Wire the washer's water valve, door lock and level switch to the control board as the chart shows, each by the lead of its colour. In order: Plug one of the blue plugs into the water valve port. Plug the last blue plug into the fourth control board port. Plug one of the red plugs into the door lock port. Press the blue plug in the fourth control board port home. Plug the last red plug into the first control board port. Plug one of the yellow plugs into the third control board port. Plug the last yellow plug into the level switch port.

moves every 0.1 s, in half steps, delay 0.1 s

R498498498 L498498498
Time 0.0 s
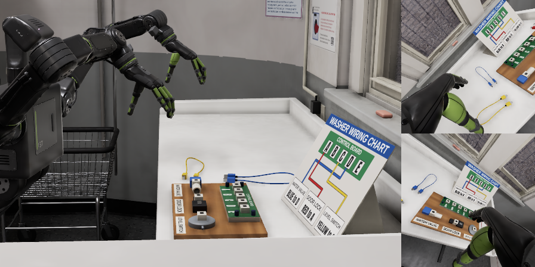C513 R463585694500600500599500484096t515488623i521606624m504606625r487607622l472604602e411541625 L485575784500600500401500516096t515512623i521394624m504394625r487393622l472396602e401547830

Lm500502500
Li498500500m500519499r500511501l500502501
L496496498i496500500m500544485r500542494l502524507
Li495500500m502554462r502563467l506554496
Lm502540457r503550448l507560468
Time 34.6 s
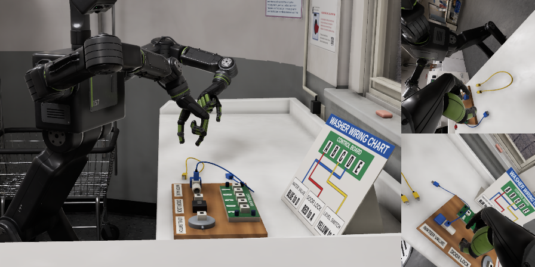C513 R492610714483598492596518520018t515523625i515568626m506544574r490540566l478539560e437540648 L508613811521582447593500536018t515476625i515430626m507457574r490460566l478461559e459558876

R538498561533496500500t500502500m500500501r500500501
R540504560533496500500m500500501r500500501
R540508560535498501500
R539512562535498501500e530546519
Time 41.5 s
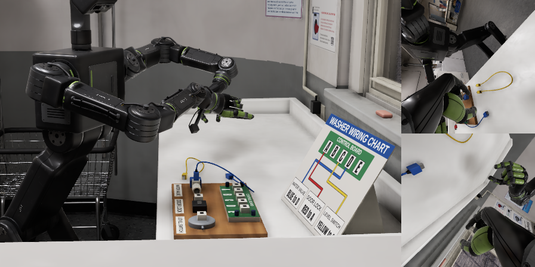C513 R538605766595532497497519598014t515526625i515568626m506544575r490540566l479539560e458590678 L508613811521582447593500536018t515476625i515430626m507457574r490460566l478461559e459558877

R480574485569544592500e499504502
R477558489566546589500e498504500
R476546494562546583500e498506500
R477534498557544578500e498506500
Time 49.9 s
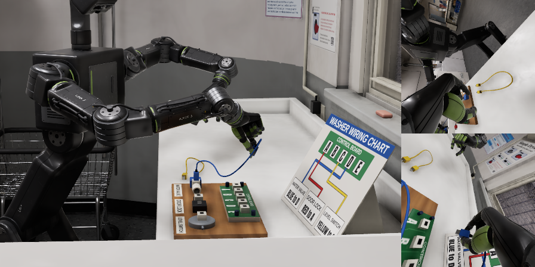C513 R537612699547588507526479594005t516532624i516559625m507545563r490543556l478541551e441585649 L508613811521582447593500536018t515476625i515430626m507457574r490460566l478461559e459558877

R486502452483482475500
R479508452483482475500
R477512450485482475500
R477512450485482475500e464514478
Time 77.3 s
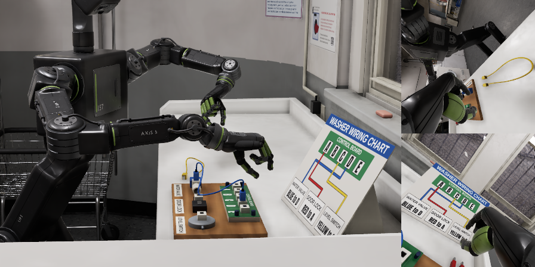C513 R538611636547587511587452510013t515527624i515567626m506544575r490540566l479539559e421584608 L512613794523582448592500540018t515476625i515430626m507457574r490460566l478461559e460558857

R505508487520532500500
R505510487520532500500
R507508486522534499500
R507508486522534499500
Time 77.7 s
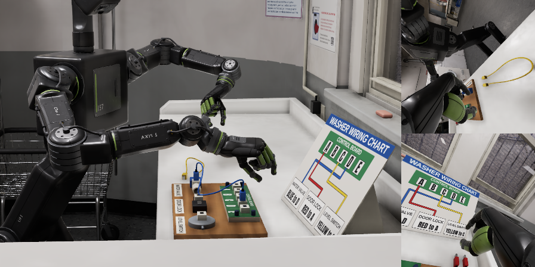C513 R540613633550586513586452481013t515527624i515567626m506544575r490540566l479539559e421591610 L512613794523582448592500540018t515476625i515430626m507457574r490460566l478461559e460558857

R505510487520532500500
R506510489520532500500e512526518
R506508489522532499500
R505508487522532499500
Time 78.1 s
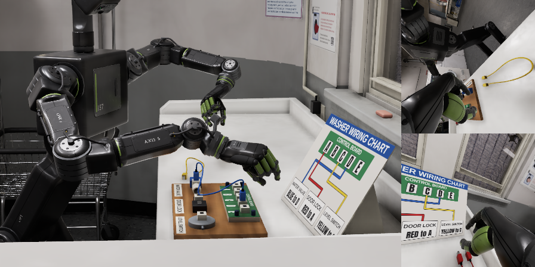C513 R542615631554583514578458454013t515527624i515567626m506544575r490540566l479539559e423598614 L512613794523582448592500540018t515476625i515430626m507457574r490460566l478461559e460558857

R503512487520532500500
R504510489520534500500
R504510489520534500500
R506510489520532500500
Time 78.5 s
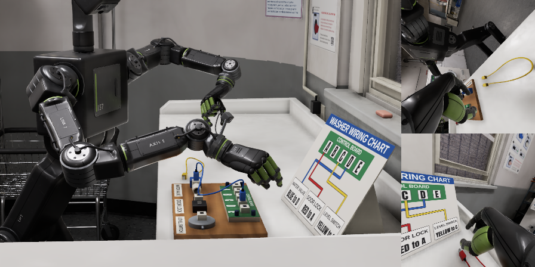C513 R544618628557581514564467430013t515527624i515567626m506544575r490540566l479539559e426603618 L512613794523582448592500540018t515476625i515430626m507457574r490460566l478461559e460558857

R505510485521532502500
R505510485523532501500e525508519
R503508487522532499500
R504508489520532500500
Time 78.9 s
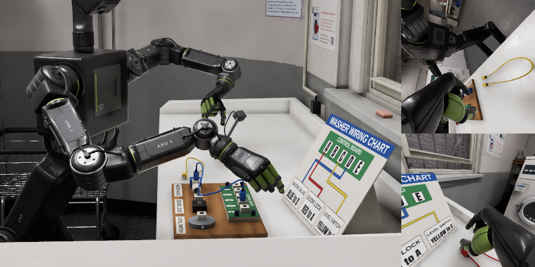C513 R545620625560579513545481413013t515527624i515567626m506544575r490540566l479539559e431606623 L512613794523582448592500540018t515476625i515430626m507457574r490460566l478461559e460558857

R504510489520532500500
R505510487520532500500
R505514487520530500500 L498498498
R500530492515520501500
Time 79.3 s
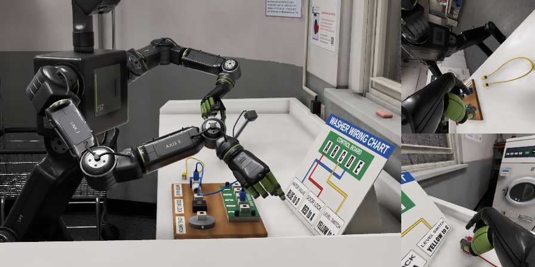C513 R547623623563577511523495403013t515527624i515567626m506544575r490540566l479539559e437608629 L512613794523582448592500540018t515476625i515430626m507457574r490460566l478461559e460558857

R495552497506510501500e499514513
R495568497
R495574495
R495574497
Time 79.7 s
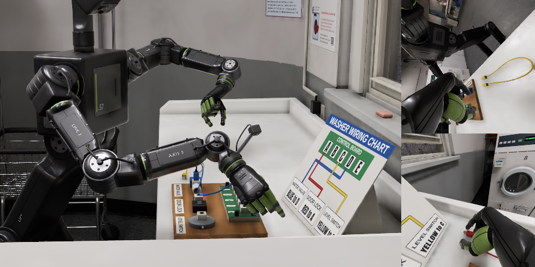C513 R547635622563577510516500401013t515527624i515567626m506544575r490540566l479539559e437611632 L512613794523582448592500540018t515476625i515430626m507457574r490460566l478461559e460558857

R498566500
R498540502
R498514500
hold
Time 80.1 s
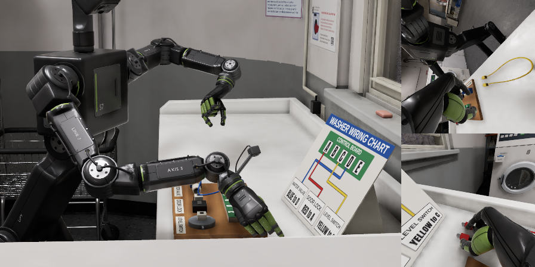C513 R547647622563577510516500401013t515527624i515567626m506544575r490540566l479539559e435616635 L512613794523582448592500540018t515476625i515430626m507457574r490460566l478461559e460558857

hold
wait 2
R500496498
hold
R498496498
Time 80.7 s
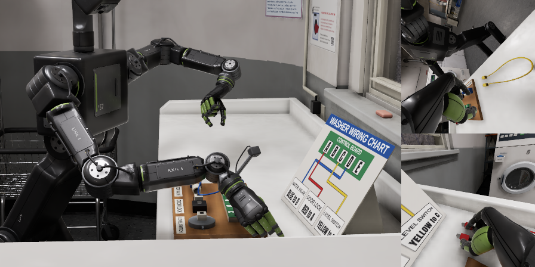C513 R547646622563577510516500401013t515527624i515567626m506544575r490540566l479539559e436616635 L512613794523582448592500540018t515476625i515430626m507457574r490460566l478461559e460558857

hold
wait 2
R500504500
R500508500
R500514500
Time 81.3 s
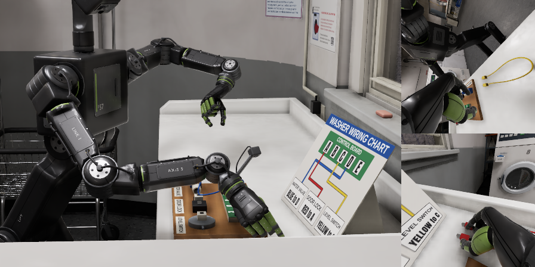C513 R547647622563577510516500401013t515527624i515567626m506544575r490540566l479539559e436616635 L512613794523582448592500540018t515476625i515430626m507457574r490460566l478461559e460558857

R500518498500502500500e502500502
R499522496
R499520494
R497516497
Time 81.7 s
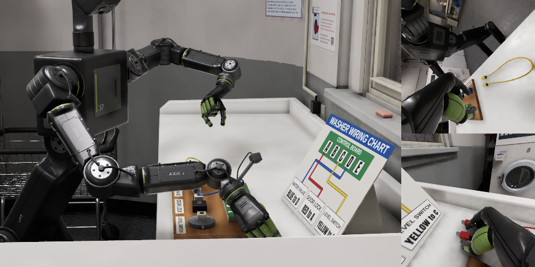C513 R548651622563577510515500401013t515527624i515567626m506544575r490540566l479539559e436616636 L512613794523582448592500540018t515476625i515430626m507457574r490460566l478461559e460558857

R498508500
R498504500
hold
hold
Rt499504500i500494500
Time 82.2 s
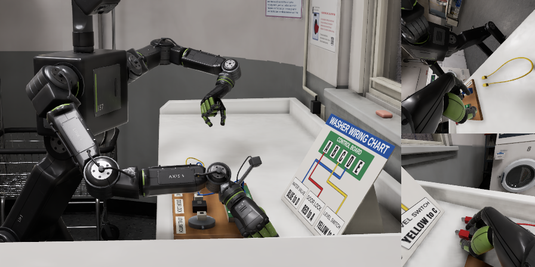C513 R548653621563577510515500401013t516527624i515567626m506544575r490540566l479539559e436617637 L512613794523582448592500540018t515476625i515430626m507457574r490460566l478461559e460558857

R500500500
Rt499505500i500493500
Rt499505500i500493500
Rt499505500i500493500
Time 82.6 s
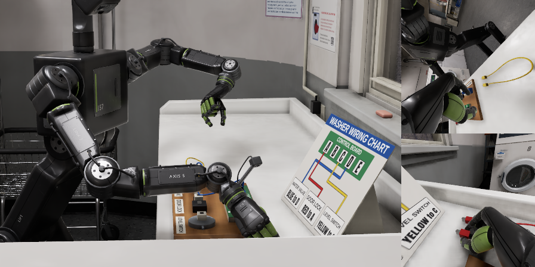C513 R548653622563577510515500401006t516531625i516561626m506544575r490540566l479539559e436617637 L512613794523582448592500540018t515476625i515430626m507457574r490460566l478461559e460558857

Rt500506498i501492497
Rt501521492i504478490m500500497r500501498l500500498
Rt503534484i507467482r500500497
Rt504539480i508465479m500500497r500500497l501501497
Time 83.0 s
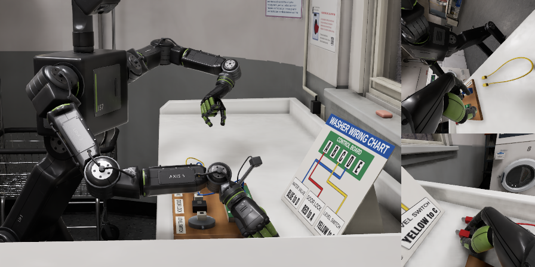C513 R548653622563577510515500401003t516532624i516557625m506544573r490540565l478539558e436617637 L512613794523582448592500540018t515476625i515430626m507457574r490460566l478461559e460558857

Ri508465479m500500497r500500497
Rt503535483i507467482m501500497r500500497l501501498
Rt503535483i507466481m501500497r500500497l500500498
Rt504537481i508464479m500500497r500500497l500500498
R498494498m500500497r500501497l500500498
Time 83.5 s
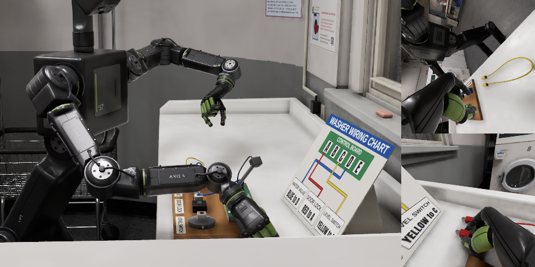C513 R548653622563577510515500401002t516533624i516557625m507544569r490540561l479540555e436617637 L512613794523582448592500540018t515476625i515430626m507457574r490460566l478461559e460558857

R497482497m500500497r500501497l500501498
R500472498t503534483i507466481m500500497l500501498
R500468500t502527489i505473487m500500497r500501498l500501498
R498466500t501519493i503481492m500500497r500501498l500501498
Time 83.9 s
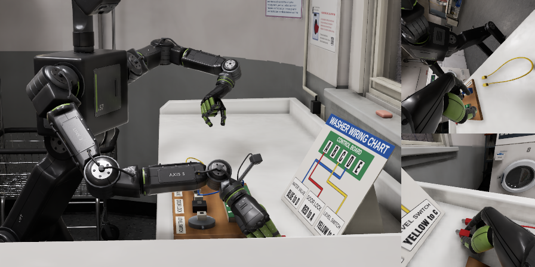C513 R548651621563577510515500401002t516533624i516557625m507544565r490541557l478541552e436616636 L512613794523582448592500539018t515476625i515430626m507457574r490460566l478461559e460558857

R496460501t501518494i503482493m500501498
R492450502r500502499
R487438505e499484484
R482430510498498500500
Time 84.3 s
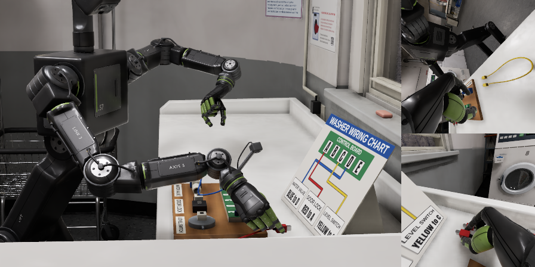C513 R547642622563577510515500401004t515533624i516558626m507545562r490542555l478542550e437615635 L512613794523582448592500540018t515476625i515430626m507457574r490460566l478461559e460558857

R474428514495494505500t502520493i503480492l500500501
R467432519488490511500t503524491i504476490
R463436526483486514500t504528489i505473487e497476474
R460442531479482517500t504531486i506470484
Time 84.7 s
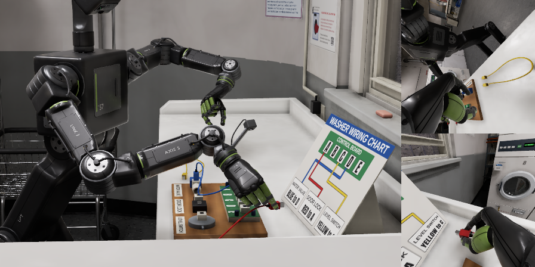C513 R542628625560579508519496402003t515533624i516558626m507545562r490543555l478542551e435611630 L512613794523582448592500539018t515476625i515430626m507457574r490460566l478461559e460558857

R460448533479480519500t505534484i507467482
R460456533477480519500t506538481i508464479
R460466533477480519500
R460472533477480519500
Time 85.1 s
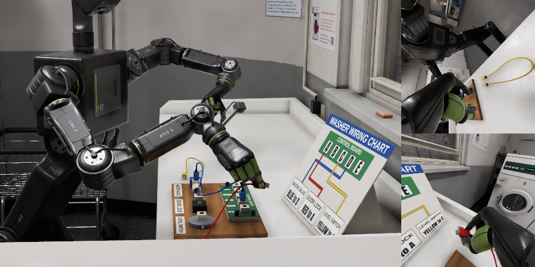C513 R534617632549587502533484407003t515533624i516557626m507545562r490543555l478542551e435606625 L512613794523582448592500540018t515476625i515430626m507457574r490460566l478461559e460558857

R462474535477478519500
R462476535477478519500
R462480535478480521500t505534483i507467481e509476492
R461482537477480519500t504527488i505473487m500500499l500500499
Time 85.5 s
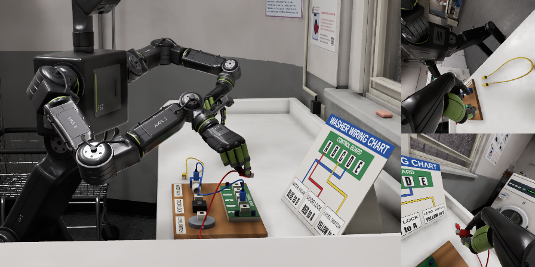C513 R525612639537593493550474417003t516533624i516557626m507545562r490543555l478542551e435603623 L512613794523582448592500540018t515476625i515430626m507457574r490460566l478461559e460558857

R461484537477480519500t504525490i505475489
R461490537477480519500t503518494i503482493
R463492537477480519500t503522492i504478491l501500500
R465494536477480519500t502518494i503482493m500500501
